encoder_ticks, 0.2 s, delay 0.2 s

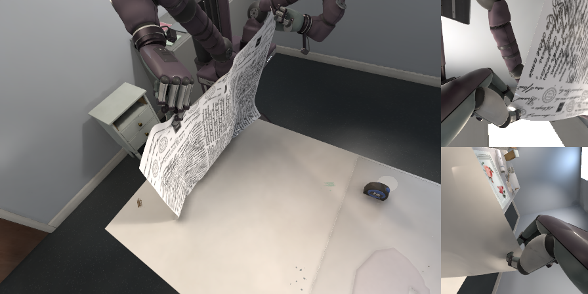R joints -80 -14 -107 49 -24 63 -55, 359 -804 1412, 3 -53 -85, 100 -2 5, 0, tips 14 36 139, 16 46 143, 7 37 65, -9 36 57, -23 35 52. L joints 4 57 63 90 58 67 141, 362 -282 1386, -5 -83 56, 100 -2 5, 0, tips 9 -34 140, 16 -45 143, 7 -38 65, -9 -36 58, -23 -35 52. Torso joints 594. Camera 664 -994 1754, -40 42 -81, 83 54 -13
1142,1890,831,2606,1777,2766,1417,0,14,36,139,16,46,143,7,37,65,-9,36,57,-23,35,52,2092,2695,2766,3067,2706,2807,3647,0,9,-34,140,16,-45,143,7,-38,65,-9,-36,58,-23,-35,52,594

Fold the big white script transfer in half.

1152,1889,833,2698,1791,2640,1458,0,16,45,137,18,32,136,7,37,66,-9,35,58,-23,35,52,2065,2741,2720,2956,2627,2882,3664,0,15,-44,137,17,-33,137,7,-38,65,-9,-36,58,-23,-35,53,594
